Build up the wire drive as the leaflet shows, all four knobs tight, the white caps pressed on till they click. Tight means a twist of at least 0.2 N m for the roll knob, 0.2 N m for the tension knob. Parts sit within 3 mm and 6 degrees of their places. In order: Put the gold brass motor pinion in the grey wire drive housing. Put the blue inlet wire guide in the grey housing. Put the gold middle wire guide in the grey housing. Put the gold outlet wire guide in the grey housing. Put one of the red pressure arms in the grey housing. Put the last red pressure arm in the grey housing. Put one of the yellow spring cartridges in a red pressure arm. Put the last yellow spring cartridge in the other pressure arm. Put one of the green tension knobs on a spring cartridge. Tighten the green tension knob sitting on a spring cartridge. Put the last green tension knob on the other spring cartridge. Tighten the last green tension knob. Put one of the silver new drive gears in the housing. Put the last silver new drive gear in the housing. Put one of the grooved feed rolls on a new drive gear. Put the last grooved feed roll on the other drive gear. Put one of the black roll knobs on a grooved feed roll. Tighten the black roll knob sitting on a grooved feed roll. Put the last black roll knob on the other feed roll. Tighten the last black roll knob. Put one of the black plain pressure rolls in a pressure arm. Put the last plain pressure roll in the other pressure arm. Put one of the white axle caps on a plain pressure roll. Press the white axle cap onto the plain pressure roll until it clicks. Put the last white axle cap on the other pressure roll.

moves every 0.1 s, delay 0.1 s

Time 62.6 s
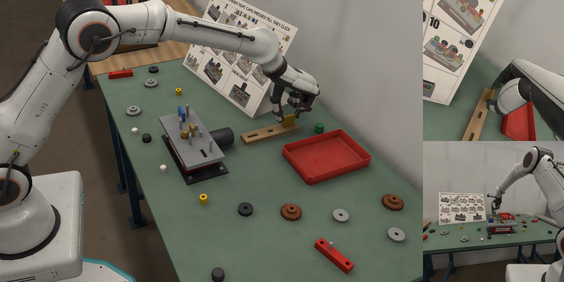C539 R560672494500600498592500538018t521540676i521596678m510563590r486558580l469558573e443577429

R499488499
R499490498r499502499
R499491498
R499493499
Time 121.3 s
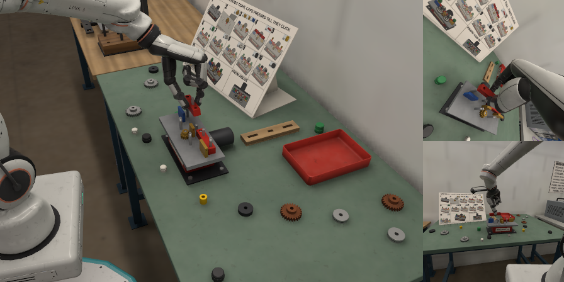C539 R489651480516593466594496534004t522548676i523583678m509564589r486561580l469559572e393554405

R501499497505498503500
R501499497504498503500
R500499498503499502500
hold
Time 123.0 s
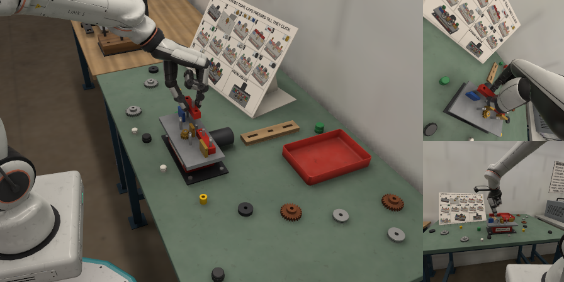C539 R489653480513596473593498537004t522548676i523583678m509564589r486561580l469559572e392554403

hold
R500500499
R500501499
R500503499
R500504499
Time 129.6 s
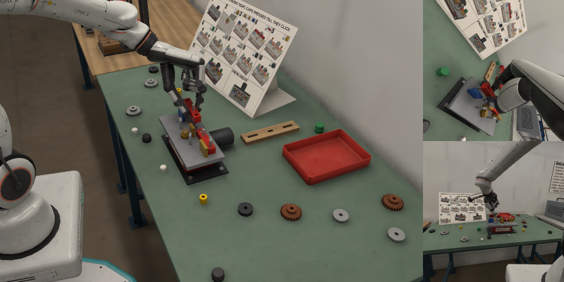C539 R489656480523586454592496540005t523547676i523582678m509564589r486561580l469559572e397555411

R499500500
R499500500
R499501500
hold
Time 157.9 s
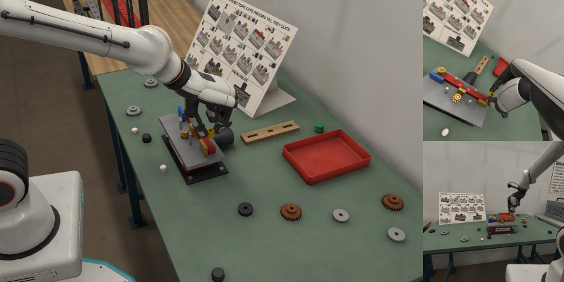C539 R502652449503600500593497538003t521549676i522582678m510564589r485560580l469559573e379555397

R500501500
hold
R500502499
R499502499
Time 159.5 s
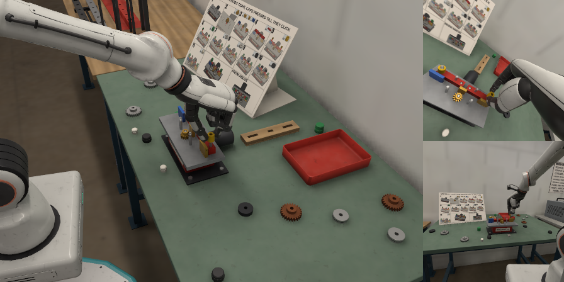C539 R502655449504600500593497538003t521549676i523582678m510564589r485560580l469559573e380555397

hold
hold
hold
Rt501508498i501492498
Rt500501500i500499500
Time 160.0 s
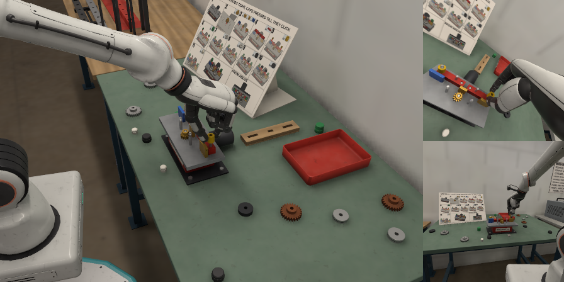C539 R502655449503600500593497538003t521548676i523582678m510564589r485560580l469559573e380555397

R500500499t500499500i500501500
Rt500498500i500501500
Ri500502499
Rt500498500i499503500
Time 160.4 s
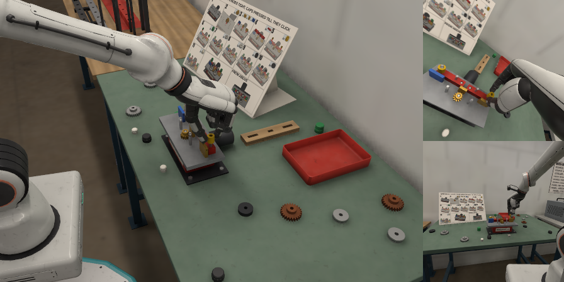C539 R502656449503600500593497538007t521546676i522584678m510564589r485560580l469559573e380555397

Rt501492500i499510500m500497504r500499502l501498503
Rt500493500m500499505r500497509l500498504
Rt500496500m499499510r500498508l501497508
Rm499501507r500499505
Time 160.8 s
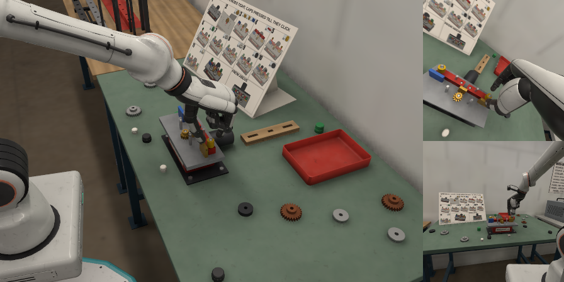C539 R502656449503600500593497538016t521540676i522592678m510562593r486558583l469558575e380555397

Rm499500504r500500503l500500504
Rm500500503r500500503l500500503
Rm500500503r500500503
Rm500500503r500500503l501500502
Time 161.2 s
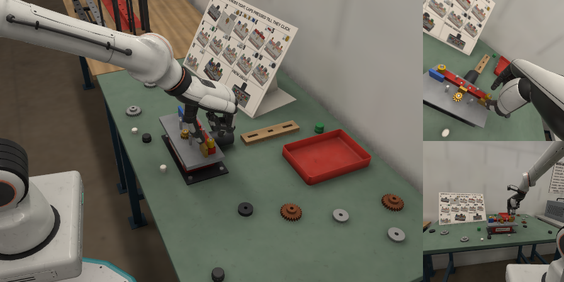C539 R502656449503600500593497538018t521539676i522595678m509562600r486557590l469556582e380555397

Rm500500503l501499502
Rm500500503r500500502
Rm500500503
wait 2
R500494500
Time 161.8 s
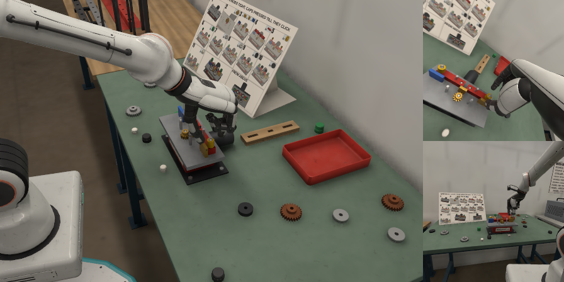C539 R502656449503600500593497538018t521539676i522595678m509562605r486557594l470555585e380555397

R500488500
R498482503500499500500
R495481508500497500500
R490485521500493501500
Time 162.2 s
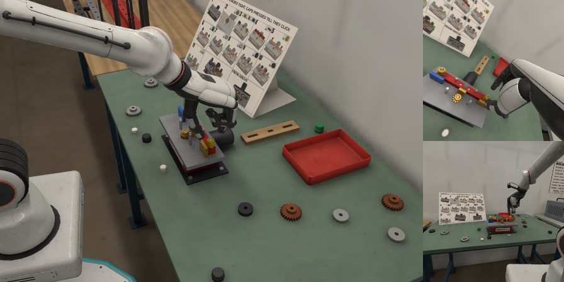C539 R501651450504600500592496538018t521539676i522595678m509562605r486557594l470555585e379555397

R484493533500489501500
R482497539499488501500
R480498540500488501500
R480499540500487501500
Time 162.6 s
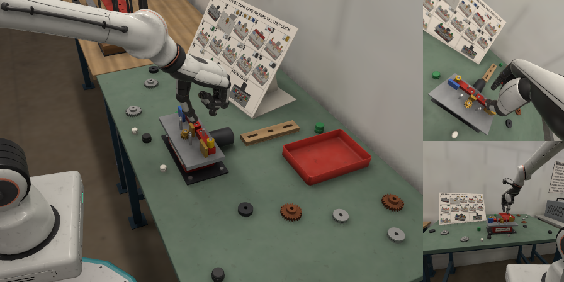C539 R496647463503600500586498551018t521539676i522595678m509562605r486557594l470555585e379555395

R480499540501487501500
R480500542501487501500
R479500542501488501500
R480501542501488501500
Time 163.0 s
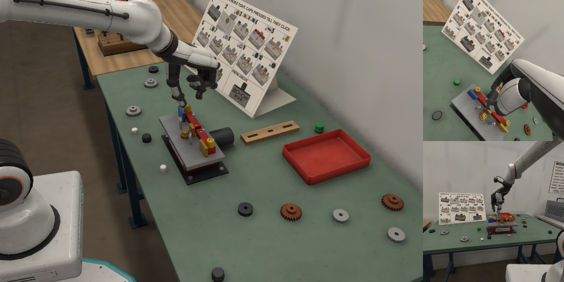C539 R487647481503600499575499566018t521539676i522595678m509562605r486557594l470555585e384555396

R481504540501488502500
R484511538501488501500
R487517535501490501500
R491520526501493501500
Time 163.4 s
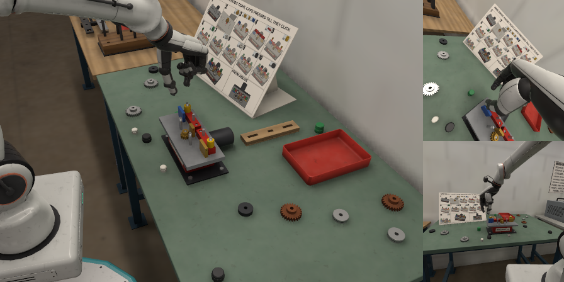C539 R479649499502600498562501579018t521539676i522595678m509562605r486557594l470555585e391554401

R494519518502495501500
R496514510502497500500
R497510506502498500500
hold
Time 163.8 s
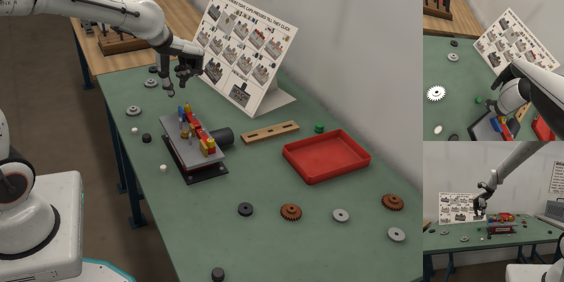C539 R476657508501600498555501584018t521539676i522595678m509562605r486557594l470555585e396555407

hold
hold
hold
hold
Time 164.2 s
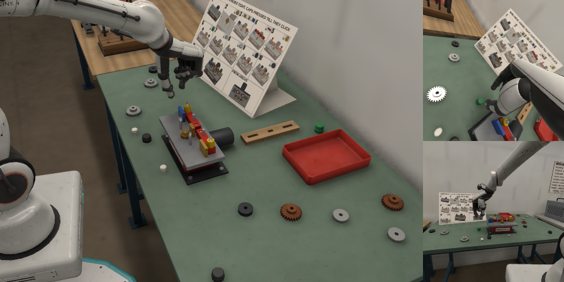C539 R476658509501600499554500584018t521539676i522595678m509562605r486557594l470555585e397555408

Rt500494502i500508502m499500506
Rt500478503i502524503m498502527
Rt501464502i505538501m498531558
Rt501455498i509535499m498577563
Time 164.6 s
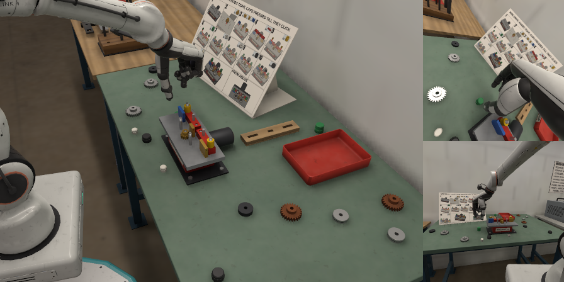C539 R476658509501600499554500584041t521525679i523612681m507561625r486557594l470555585e397555407

Rt500467496i506524497m501574540
Rt500482496i507515497m502547511
Ri504509498m502521500
hold
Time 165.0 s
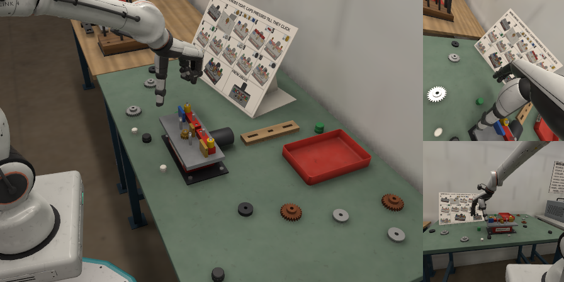C539 R476658509501600499554500584136t521486676i532646678m508640678r486557594l470555585e397555408

hold
hold
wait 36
R500501499t500509501i500496500m500496499
R500502499t500515501i500490500m500490499
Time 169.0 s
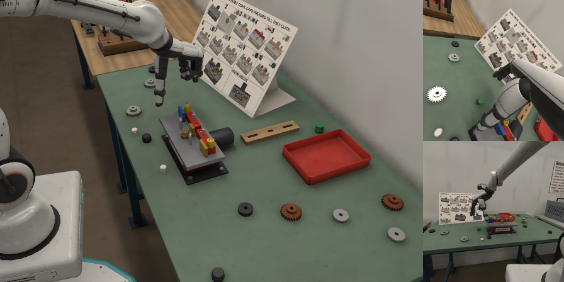C539 R476658509501600499554500584136t521485675i534646678m509649678r486557594l470555585e397555407

R499503499t500516501i500490500m500488500
R499502499t500513500m500487500
R499503498t500513500i500493499m500487500
R500504498t500514500i500490500m500488500
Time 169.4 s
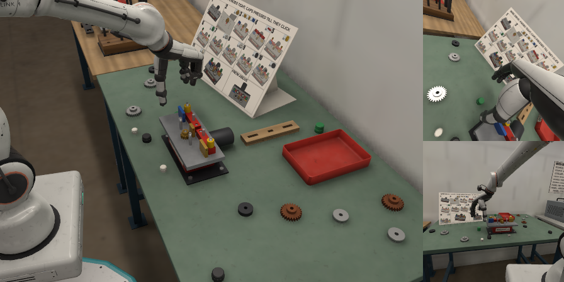C539 R476660509501600499554500584108t522504677i533634678m509633678r486557594l470555585e397555408

R500505498t500514500i500489500m500488500
R500505499t500511500i500489500m500488500
R500506499t500510500i500489500m500488500
R500507499t500509500i500489500m500488500
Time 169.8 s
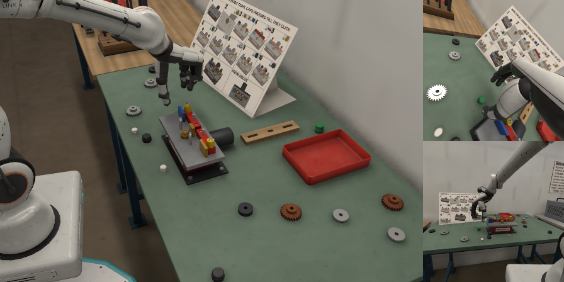C539 R476662508501600499554500584077t522521677i533620678m508617678r486557594l470555585e398555408

R500508499t500508500i500488500m501488500
R499509499t500508500i500488500m501488500
R499512499t500508500i500488500m500489500
R499514498t500509500i500488500m500495500
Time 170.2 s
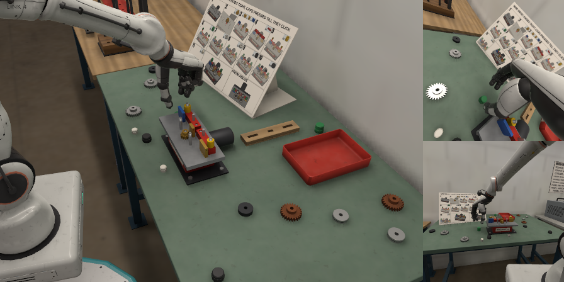C539 R476666508501600499554500584051t522531677i533604678m509602678r486557594l470555585e399555410

R499516498t500502500i500494500m500495500
R500516498t500503500i500495500
R500516498t500500499m500499500
R499515498t500507499i500495499m500498499r500500498l500501498
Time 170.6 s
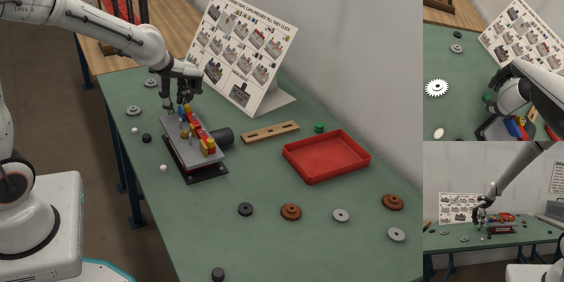C539 R476674508501600499554500584037t522536677i533595678m509595678r486557594l470555585e401556412

R499512498t500499500i500499500m499500500r501500500l500501500
R499509499t500504499i500498499m500497499r500500499l500500499
R499506499t500499501i500502500m500500501r500500501l500500501
R499504499t500503500i500499500m500499500r499500500l501500500
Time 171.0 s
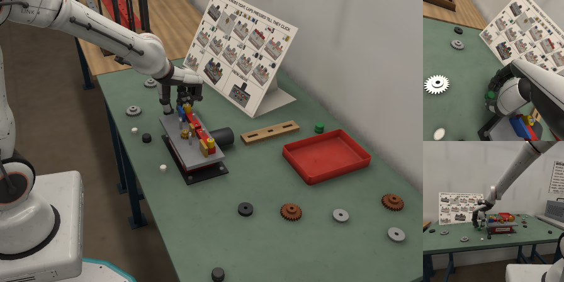C539 R476679508501600499554500584032t522540676i533592678m509594677r486557593l470556584e403556414

Rt500506499i500497499m500498499r500501496l500501497
Rt500499500i500501500m500500501r500500501l500500501
Rm500501501l500499501
Rl500499502
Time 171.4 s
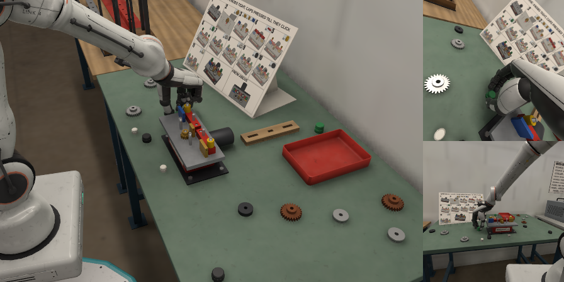C539 R476680508501600499554500584030t522542676i533592677m509593678r486557592l470556584e404556415

Rt500501501i500499501m500497500
Rt500504500i500496500m500494499
Rt500505500i500495500m500494500
Rt500505500i500494500m500495500
Ri500495500m500495500
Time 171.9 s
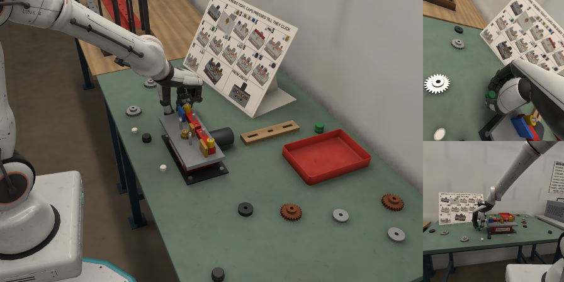C539 R476680508501600499554500584025t522543676i533590678m509589678r486557594l469555585e404556415

Rt500504500i500495500m500495500
Rt500499500i500495500m500500499
Ri500495500
Rt500503499i500499499m500498499
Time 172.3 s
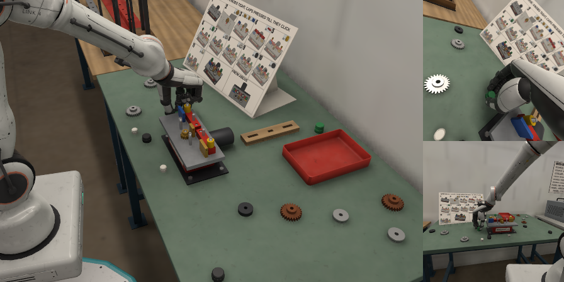C539 R476680508501600499554500584019t522545677i534584678m509586678r486557594l469555585e404556415

Rt501511498i499498499m500494499r500500498l501501498
Rt501515496i499497498m500493498r500500496l501501496
Rt501516496i499494498m500492498r500500496
R500494498m499492497r500500496l501501496
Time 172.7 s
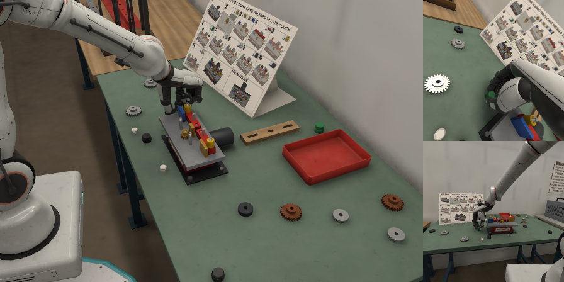C539 R476680508501600499554500584017t522546677i533583678m509585678r486557592l470556583e404556415

R500487498i499493498r500500496l501501496
R500477500m499491496r500501496
R500470501t501515495r500501496l500501497
R500462500t501516495m500491496r500501496l500500497
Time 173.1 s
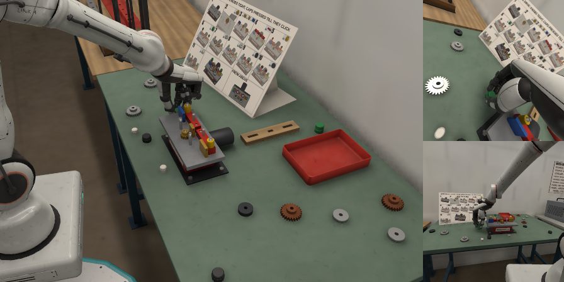C539 R476675508501600500554500584016t522547677i534583678m508585678r486557587l471557578e402556413

R500458499t501518495i498493498m500490496r500501496l500501497
R501456497t501518494i498492497r500501496l500501497
R503458492499502500500t501519494i498491497m500489495
R509465482500505500500r499502498l500501498
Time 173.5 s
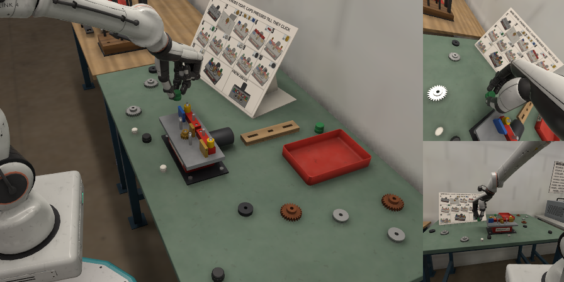C539 R476658508501600500554499584015t522547676i533583678m509585678r486559582l470558574e396555407

R515474471501508500500
R518483464500509500500r499502499
R516491464500509500500
R512502472500506500500
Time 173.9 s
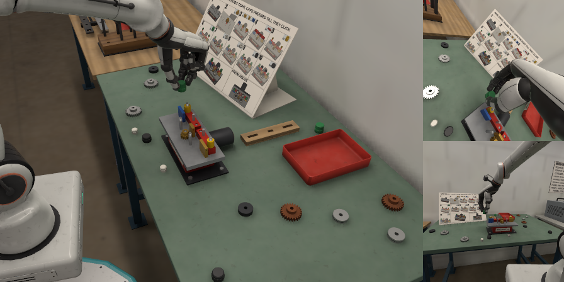C539 R481646497502600501563498578015t522547676i533582678m509585678r486560580l469559572e389554400

R508512481499504500500
R504512491
R501508496
hold
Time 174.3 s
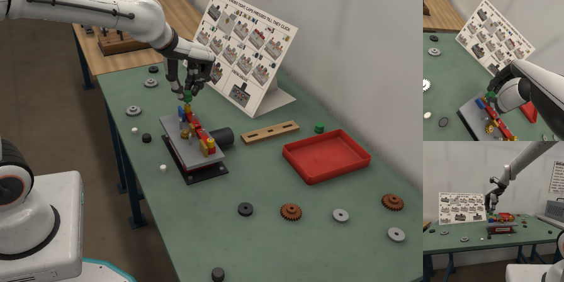C539 R485649488501600501568499573015t522547676i533582678m509585678r485561580l469559572e387554399

R500500498500500499500
hold
hold
R498500500498500499500
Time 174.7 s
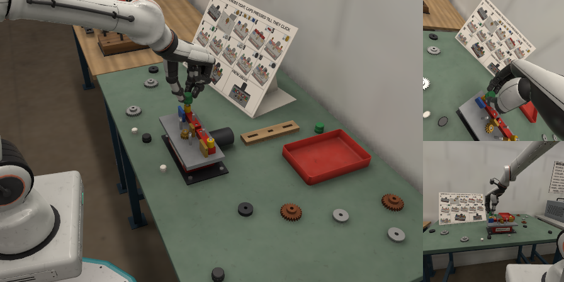C539 R485650488502600500568498573015t522547676i533582678m509585678r485561580l469559572e387554398

R497500500496500498500
R498501500
hold
R499501499
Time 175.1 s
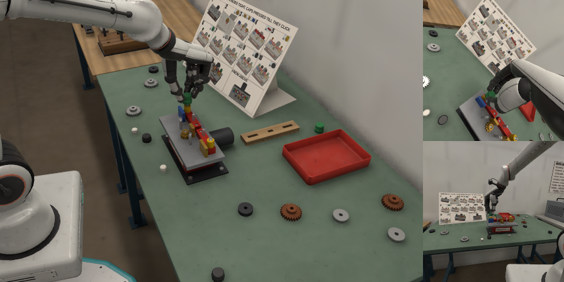C539 R484650488504600497568500573015t522547676i533582678m509585678r485561580l469559572e387554398

R499501499
R500502499
R500502498i499492497m499488494r500501499
hold
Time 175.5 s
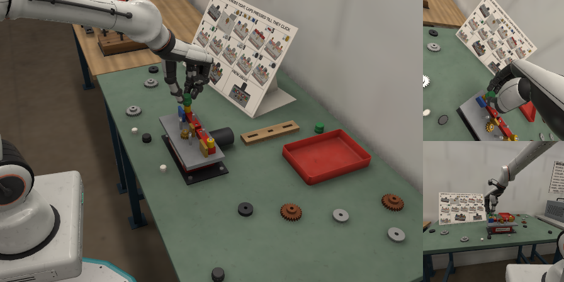C539 R484651488504600497568500573015t522547676i533582678m509585678r485561580l469559572e388554399

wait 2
R499500499
R500501499
R499502498
R499502498
R500503499
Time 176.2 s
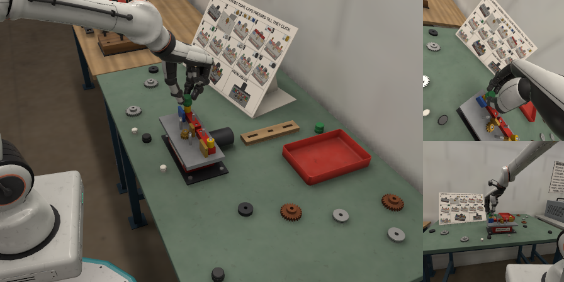C539 R484651488504600497568499573015t522547676i534582677m509585677r486561579l469559572e388554399

hold
hold
R499503499500501500500
R499503499500503500500
R499504499500505500500
